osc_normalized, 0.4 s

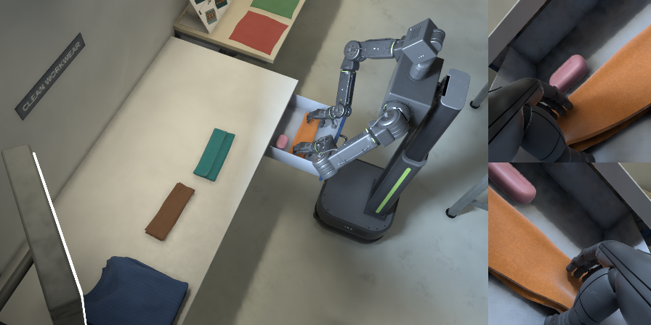R 386 -56 672, 9 0 -100, 100 1 9, 60, tips 13 3 104, 18 75 105, 3 76 105, -11 76 103, -23 76 91. L 387 141 672, 8 0 -100, -100 0 -8, 60, tips 13 -3 104, 18 -75 105, 4 -76 105, -11 -76 102, -23 -77 91. Base. Camera 262 1352 2641, 17 -46 -87, -92 -39 3

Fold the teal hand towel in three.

[-0.012, -0.012, 0.277, 0.005, 0.009, -0.001, -0.48, 0.000, 0.000, 0.000, 0.000, 0.000, 0.000, 0.000, 0.000, 0.000, 0.000, 0.000, 0.000, 0.000, 0.000, 0.000, -0.013, 0.004, 0.271, 0.000, 0.000, 0.000, -0.50, 0.000, 0.000, 0.000, 0.000, 0.000, 0.000, 0.000, 0.000, 0.000, 0.000, 0.000, 0.000, 0.000, 0.000, 0.000, 0.000, 0.000, 0.000]
